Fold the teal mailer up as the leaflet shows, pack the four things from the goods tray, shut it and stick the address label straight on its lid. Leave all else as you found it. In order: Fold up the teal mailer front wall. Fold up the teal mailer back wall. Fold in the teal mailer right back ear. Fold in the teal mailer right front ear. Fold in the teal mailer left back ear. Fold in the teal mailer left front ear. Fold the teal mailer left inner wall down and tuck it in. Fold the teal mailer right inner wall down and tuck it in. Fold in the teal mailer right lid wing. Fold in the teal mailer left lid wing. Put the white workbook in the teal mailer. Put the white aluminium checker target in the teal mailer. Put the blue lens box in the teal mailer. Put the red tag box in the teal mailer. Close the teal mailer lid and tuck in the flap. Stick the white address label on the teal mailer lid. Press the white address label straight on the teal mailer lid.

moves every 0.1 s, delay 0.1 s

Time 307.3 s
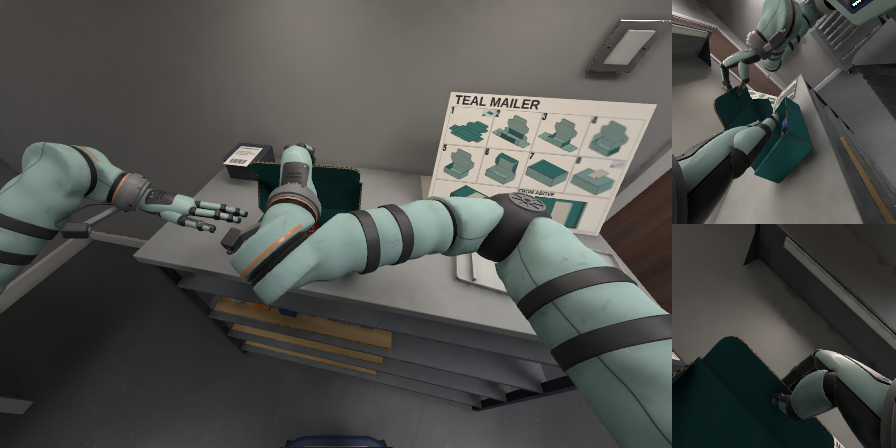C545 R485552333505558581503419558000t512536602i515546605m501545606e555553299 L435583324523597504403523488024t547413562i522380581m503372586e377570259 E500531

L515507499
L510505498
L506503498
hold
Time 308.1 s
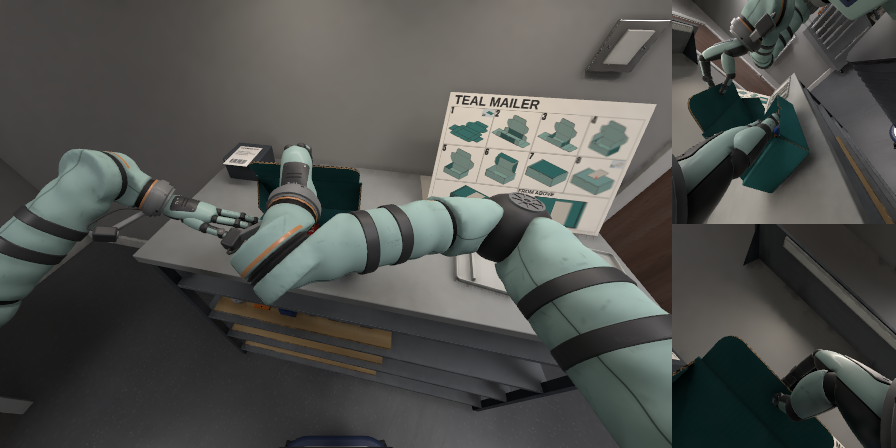C545 R485552333505558581503419558000t512536602i515546605m504545606e554553299 L441587324520598503403520491024t547413562i522380581m503372586e379573262 E500531

R501502500504500499500 L501503500
R501502500504500499500e500504499 L501504499
R501502501505500500500 L501505499
R501502500505500500500e501504500 L501505499
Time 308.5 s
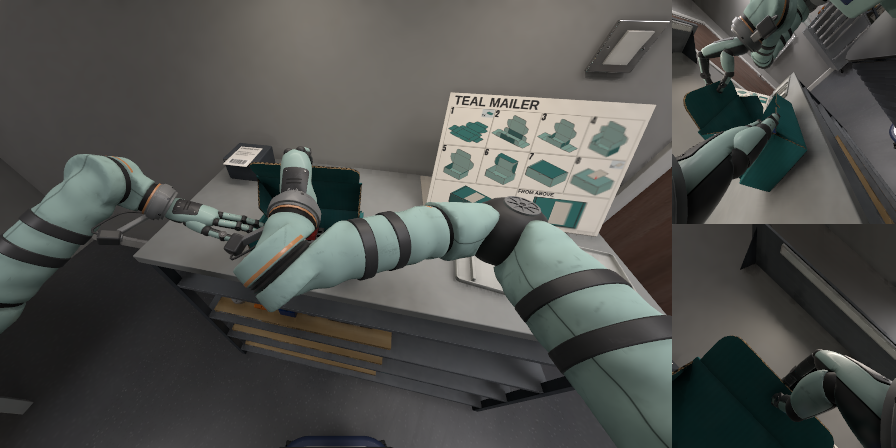C545 R485553333506553585503415553000t512536602i515546605m504545606e554554299 L441590324520598503403521491024t547413562i522380581m503372586e379574261 E500531

R501503500505500500500 L500504500
R501502501505500500500e502505500 L501504500
R501501501505500499500 L501504499
R501502500505500499500e502504499 L501504497
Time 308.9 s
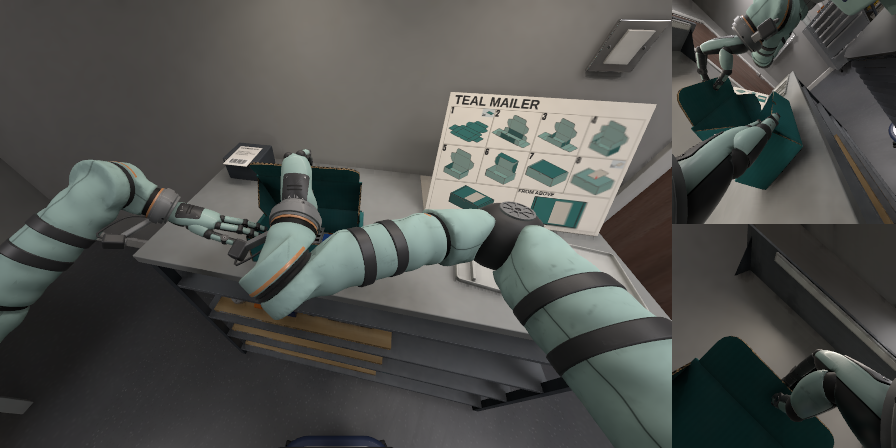C545 R485553333506546589502411546000t512536602i515546605m504545606e555556299 L441592324520598503403520491024t547413562i522380581m503372586e380575261 E500531

R501502500505500500500 L501503496
R501502501503500500500e502504500 L501503495
L500503495
R502499501501500500500 L500503496
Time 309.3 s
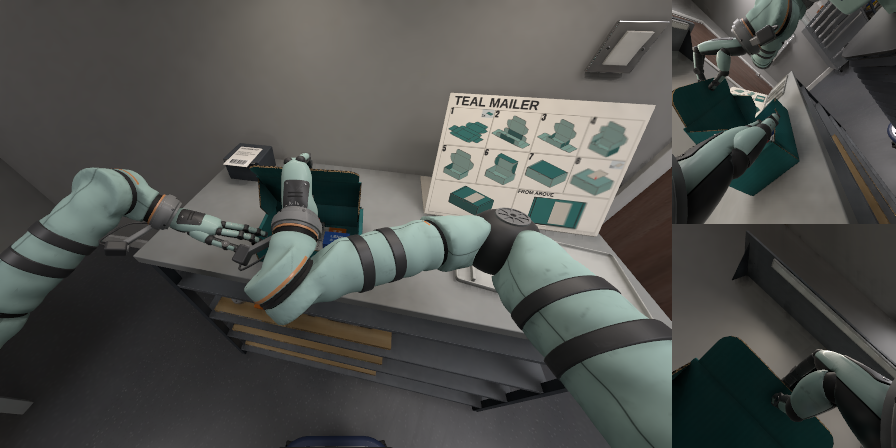C545 R485554333506541591502409541000t512536602i515546605m504545606e555558298 L441594322520598503403520491024t547413562i522380581m503372586e379577259 E500531

L501502495
L501502494
Rt504520490i501483492 L501503495
L501503495
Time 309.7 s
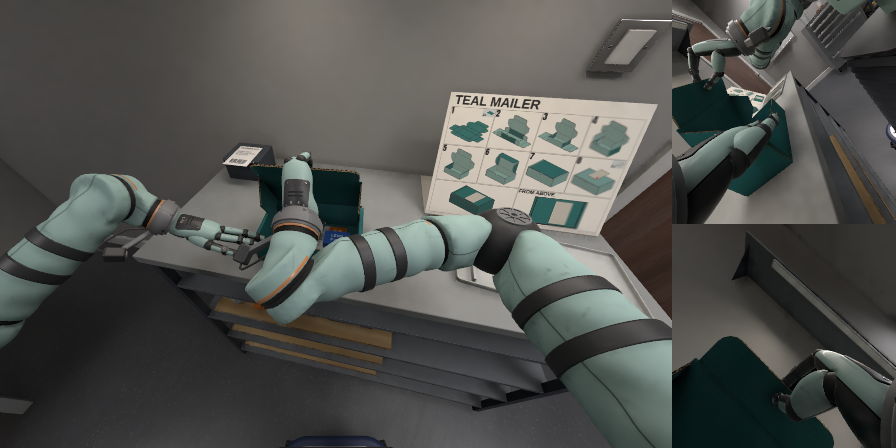C546 R486553333506541591501409541000t513536602i515546605m504545606e555558298 L441596320520598503403520491024t547413562i522380581m503372586e379578257 E500531

L501503495
Ri498484493m500489495 L501503496m501500499
L500503496m502500500
L500503496
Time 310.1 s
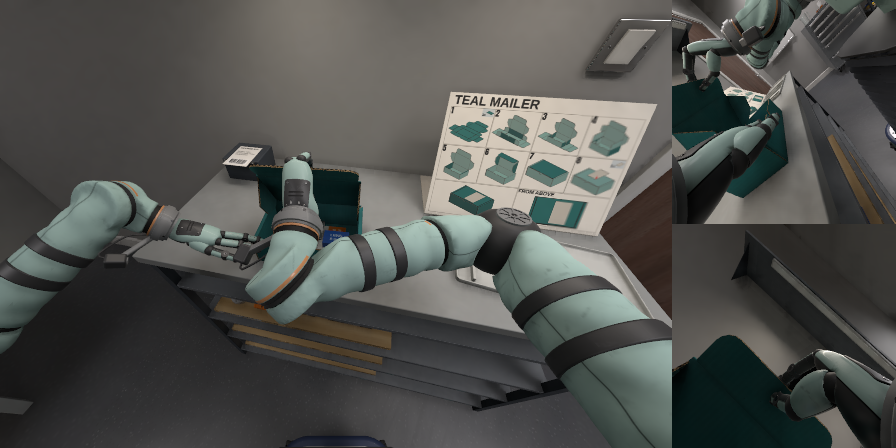C546 R486553333506541591502409541000t514536603i520546605m504545607e555559298 L441598319521598503403521490025t547413562i522380581m502370584e378579255 E500531

L500502496m503501502
Rt502521489i496486493 L501502497m504503504
L501501498
Lm505505506
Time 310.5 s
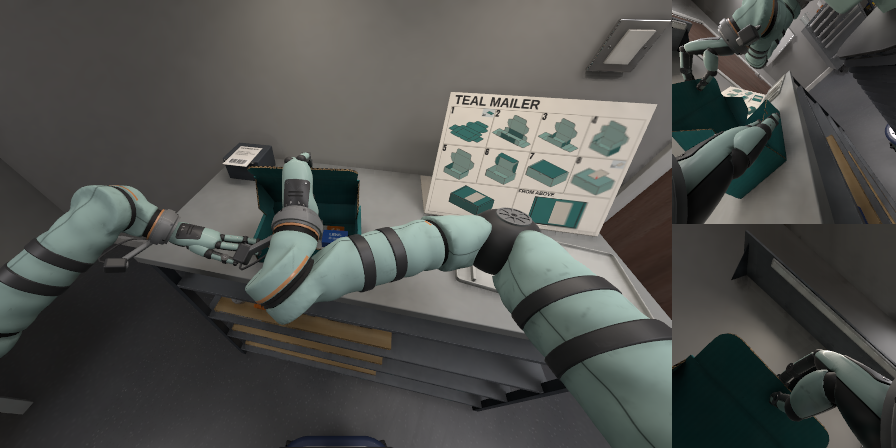C545 R486553333505541591502409541000t515536603i523545605m505545607e555559298 L441599318521598503403521490026t547413562i522380581m502368582e378579254 E500531

Lm504504505
Lm504505505
R501498499
R501496502499500500500 L500497498m504504505
R501494505497500500500 L500494498m504503504
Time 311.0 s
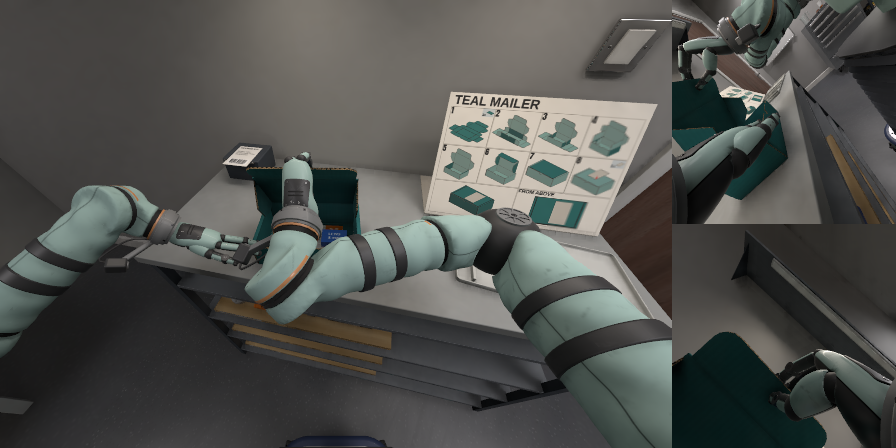C546 R485553333505541591502409541000t516536603i524545605m505545607e555559298 L441599318521598503403521490024t547413562i522380581m503372586e378579254 E500531

R501493508494499500500 L500492499m503503503
R501492510493498500500 L500490500
R501491512493498500500t502522489i493485493m499489494 L500490501m502502502
R501491512493499500500 L500491502m502500500
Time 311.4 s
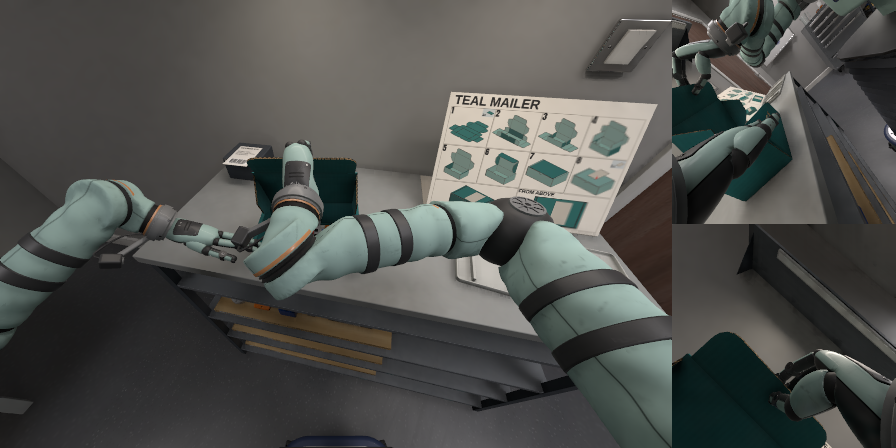C546 R485551338504550587501413550000t516536603i523545605m505545607e556554299 L440596318520598503403520490023t547413562i522380581m505375590e377578255 E500531

R501492511493499500500 L501494505m499498498
R502493511493499501500m502491495e504483500 L503496507m498496496
R502493511493499501500 L503497507
R501493511493499501500 L502497507
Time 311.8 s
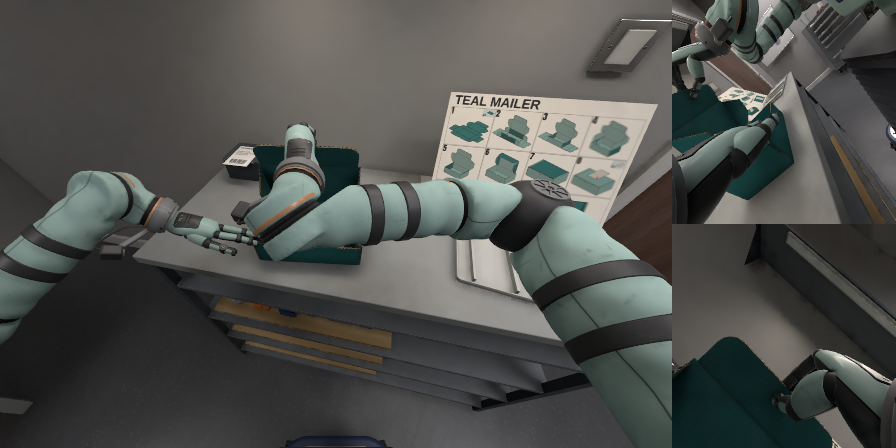C546 R486549344503560580501420560000t512536603i514546605m501545607e558548299 L441594321520598503403520491024t547413562i522380581m505372587e378577257 E500531

R501494512493500500500 L502498507m499500499
R502494512493500500500 L502498507
R502494512493500501500 L501500507
R502494512493500501500e500489499 L501502506
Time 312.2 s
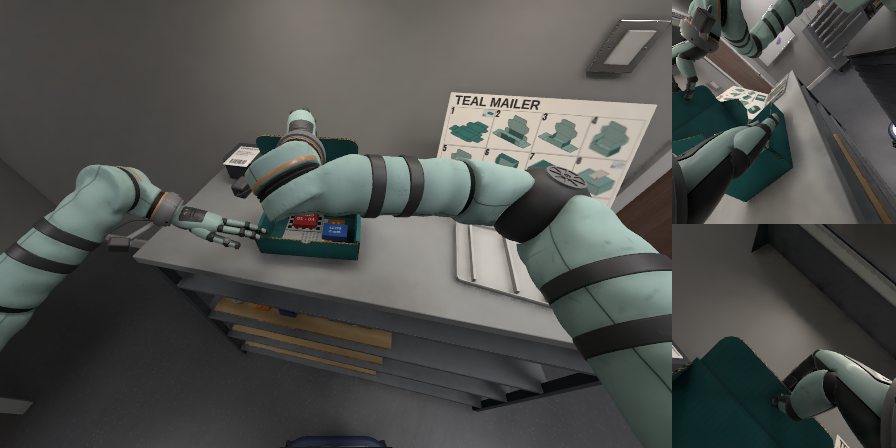C546 R486548349502569572501428569000t512536603i514546605m501544607e558543299 L441594325520598503403520491024t547413562i522380581m504372586e380576260 E500531

R501495511493500501500 L501504504
R501495510494500501500 L501504502
R502497507496499501500 L501504500
R502497505497499500500 L501502499
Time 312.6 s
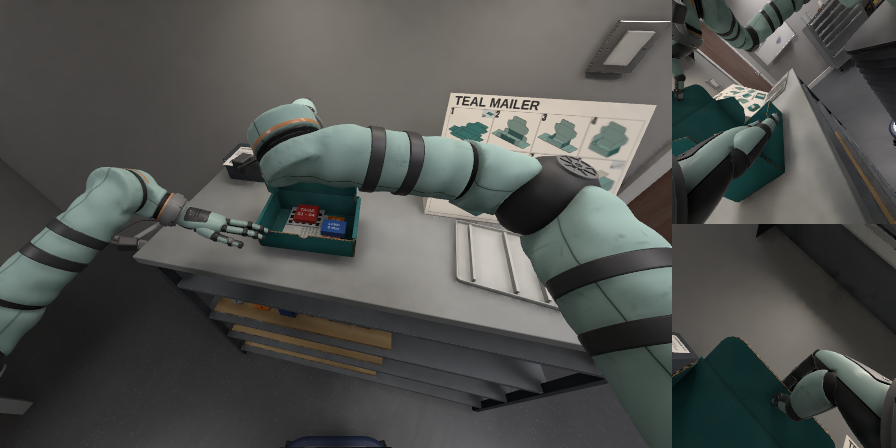C545 R485547355502576565501435576000t513536603i514546605m502544606e557539298 L441597327520598503403520491024t547413562i522380581m504371585e382578262 E500531

L501500499
Rt504522488m502492496
R501498498
hold
hold
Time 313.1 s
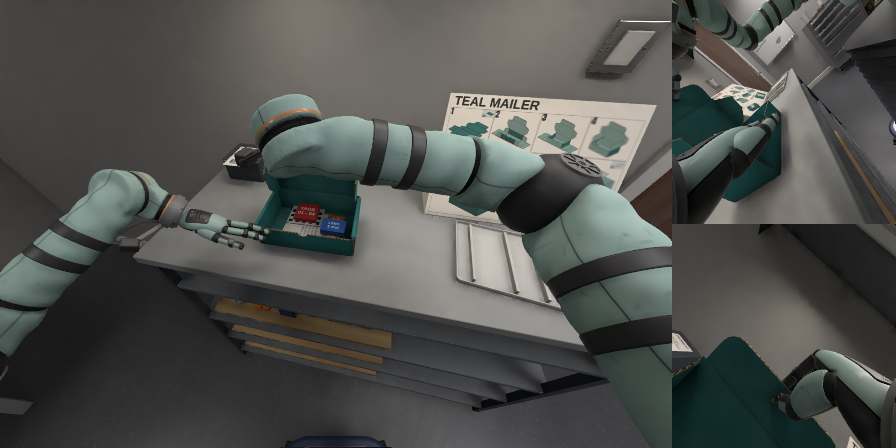C545 R486547356502578563501437578000t513536602i514546605m502544606e557539298 L441598327520598503403520491025t547413562i522380581m504371585e382578262 E500531

hold
L501500499
L501504499
L501506499
L501507499
L501506498
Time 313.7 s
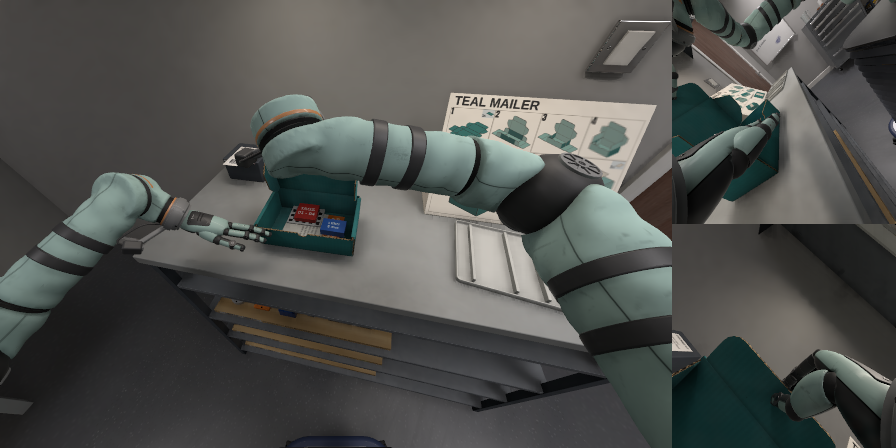C545 R486547356502578563501437578000t513536602i514546605m502544606e558539298 L441600327520598503403520491025t547413562i522380581m504371585e382579261 E500531

Rt503521488i502483492 L501505498
L501504499
L501504499
Rt501522488i498485493 L501502499
